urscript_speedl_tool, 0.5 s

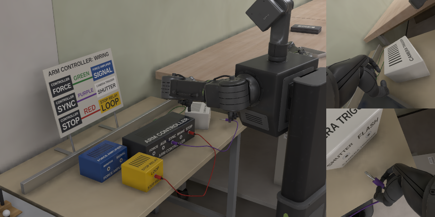R 325 879 1897, -13 71 -69, 13 70 70, 3, tips 15 27 90, 16 48 91, 6 38 53, -9 36 47, -18 35 42. L 111 796 1877, -2 99 13, 19 13 -97, 14, tips 14 -21 91, 14 -58 91, 5 -37 62, -8 -34 56, -18 -33 50. Base. Camera 1736, 0 39 92, 100 1 0

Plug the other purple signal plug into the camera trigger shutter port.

speedl(in_tool([0.000, 0.000, 0.000, 0.00, 0.00, 0.00]), a=5) # right
rq_move(255) # right
set_thumb([0.000, 0.000, 0.000]) # right
set_index([0.000, 0.000, 0.000]) # right
set_middle([0.000, 0.000, 0.000]) # right
set_ring([0.000, 0.000, 0.000]) # right
set_little([0.000, 0.000, 0.000]) # right
speedl(in_tool([0.050, -0.043, 0.052, 0.00, -0.01, -0.07]), a=5) # left
rq_move(209) # left
set_thumb([0.000, 0.000, 0.000]) # left
set_index([0.000, 0.000, 0.000]) # left
set_middle([0.000, 0.000, 0.000]) # left
set_ring([0.000, 0.000, 0.000]) # left
set_little([0.000, 0.000, 0.000]) # left
set_base([0.000, 0.000, 0.000])
